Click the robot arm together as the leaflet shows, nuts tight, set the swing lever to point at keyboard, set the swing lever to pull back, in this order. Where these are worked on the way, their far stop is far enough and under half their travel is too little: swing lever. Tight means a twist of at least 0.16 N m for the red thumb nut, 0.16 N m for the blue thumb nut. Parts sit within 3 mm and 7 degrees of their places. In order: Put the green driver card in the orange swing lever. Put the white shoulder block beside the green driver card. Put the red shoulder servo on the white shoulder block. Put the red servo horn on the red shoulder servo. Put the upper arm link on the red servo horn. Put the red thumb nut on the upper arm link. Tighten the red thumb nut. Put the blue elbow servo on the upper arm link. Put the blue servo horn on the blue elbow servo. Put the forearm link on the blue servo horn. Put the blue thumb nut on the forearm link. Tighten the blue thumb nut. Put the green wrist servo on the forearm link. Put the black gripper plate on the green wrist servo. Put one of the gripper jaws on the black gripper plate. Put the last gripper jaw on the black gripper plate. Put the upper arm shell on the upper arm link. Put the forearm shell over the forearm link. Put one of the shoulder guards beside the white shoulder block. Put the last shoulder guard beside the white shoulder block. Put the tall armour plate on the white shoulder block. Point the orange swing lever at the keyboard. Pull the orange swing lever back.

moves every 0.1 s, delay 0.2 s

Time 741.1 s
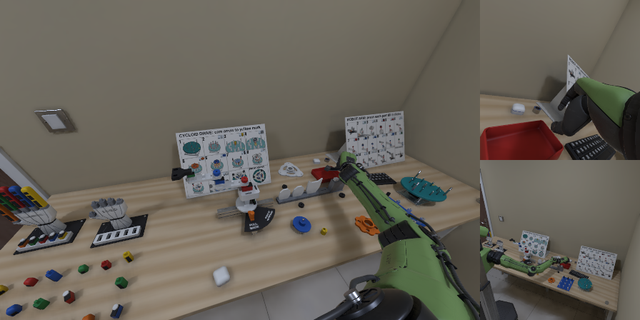C535 R631620412519577561541437566016t515525625i515569626m507543574r490540566e604588293 E475535

R509482485495481497500
R499485488492482499500
R493487489490483499500
R489491490488484500500
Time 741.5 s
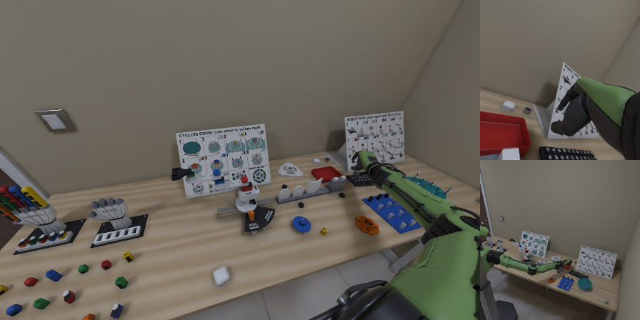C535 R638613406508578562518438576016t515525625i515569626m507543574r490540566e611571290 E475535

R486492490487485501500
R482496491486486502500
R479497492485487502500
R477500491484488502500
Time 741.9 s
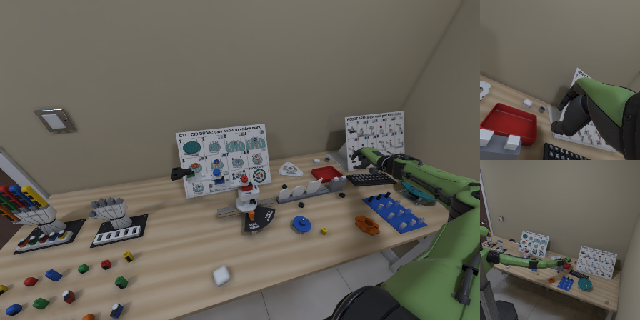C535 R633609401495588548500452588016t515525625i515569626m507543574r490540566e610558294 E475535

R477502490484489502500
R476504490483490502500
R475505489482491502500
R475506488482492502500
